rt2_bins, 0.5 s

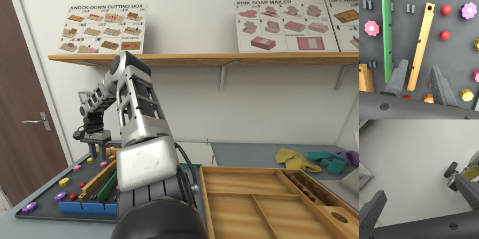R 272 -289 252, -32 -34 -88, -73 68 0, 110. L -216 598 128, -3 -8 -100, -93 36 0, 36. Base. Head 80 18. Camera 56 92 447, 17 94 -31, 98 -17 0

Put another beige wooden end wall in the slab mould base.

0 128 128 128 128 128 128 0 128 128 117 128 128 129 171 128 128 128 128 128
